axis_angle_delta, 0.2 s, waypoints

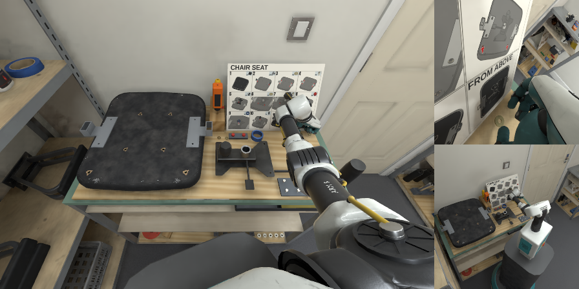R 494 -619 31, 0 0 -100, -4 -100 -1, 17, tips 17 25 106, 17 69 108, 7 43 74, -10 40 66, -21 39 59. Base. Head -20 50. Camera 73 -32 677, 59 -22 -78, -34 -94 0

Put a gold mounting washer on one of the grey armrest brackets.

position: 0.1 -0.1 -0.7; rotation: 0.04 0.04 -1.00 1.5; gripper: 1.7; thumb: 0.0 0.0 0.0; index: 0.0 0.0 0.0; middle: 0.0 0.0 0.0; ring: 0.0 0.0 0.0; little: 0.0 0.0 -0.1
base: 0.0 0.0 0.0
